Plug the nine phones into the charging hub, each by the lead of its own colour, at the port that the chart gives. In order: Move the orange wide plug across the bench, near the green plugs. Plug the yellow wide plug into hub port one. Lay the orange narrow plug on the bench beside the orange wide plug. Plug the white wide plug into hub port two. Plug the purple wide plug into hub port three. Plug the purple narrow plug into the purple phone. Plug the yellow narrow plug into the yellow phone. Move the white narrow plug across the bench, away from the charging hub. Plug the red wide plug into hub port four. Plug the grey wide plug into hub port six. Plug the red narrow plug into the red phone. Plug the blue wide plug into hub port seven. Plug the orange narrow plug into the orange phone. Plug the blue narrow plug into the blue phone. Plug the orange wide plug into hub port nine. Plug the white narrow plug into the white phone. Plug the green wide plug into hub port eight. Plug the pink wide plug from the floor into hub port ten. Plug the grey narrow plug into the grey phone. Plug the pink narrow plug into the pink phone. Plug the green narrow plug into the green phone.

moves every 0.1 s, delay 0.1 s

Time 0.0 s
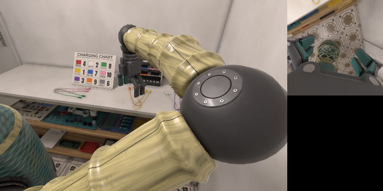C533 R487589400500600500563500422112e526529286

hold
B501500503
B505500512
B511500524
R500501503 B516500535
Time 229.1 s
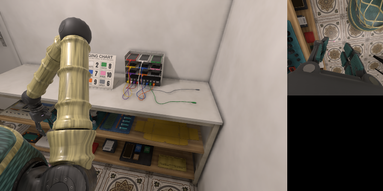C533 R353679419508599494436500423048e426535408

R472553506500523501500e454533507
R475555506501522501500e465542513
R477556505501522501500e474549517
R479559505501522501500e481555520
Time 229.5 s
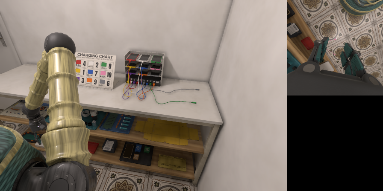C533 R341703421506599491414501448048e410554414

R480560504501521501500e486558520
R484560505501520501500e488559517
R488560507501520501500e491558514
R489559507501520501500e495560513
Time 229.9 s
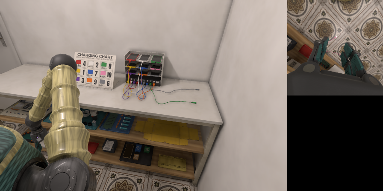C533 R333729423503599490403501477048e405580422

R490559506501519501500e500563512
R493561506501518500500e500562508
R495561506501517500500e495557502
R497562507501516501500
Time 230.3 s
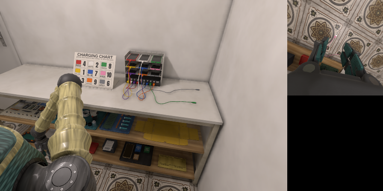C533 R329755426500599489400501505048e404607426

R499562509501515501500
R500561510501514501500e500559495
R501558509501513500500e503558493
R501551507501511500500
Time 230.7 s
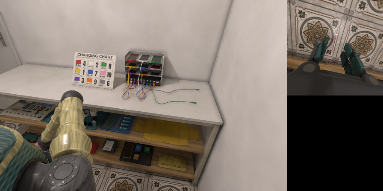C533 R329781429498599489404501527048e404633424

R500544506502508501500
R501534506502506501500
R502525505501504500500
R501514503501502500500
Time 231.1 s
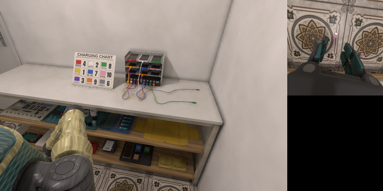C533 R329799431496599490407500538048e403648419

hold
hold
hold
hold
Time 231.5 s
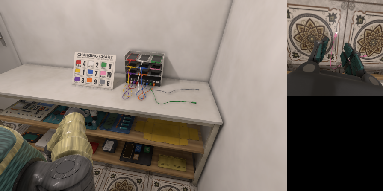C533 R329801431496600491408500539048e403649419

hold
R500501500
R500506500e500506500
R500514500e500514500
R500520500e500520500
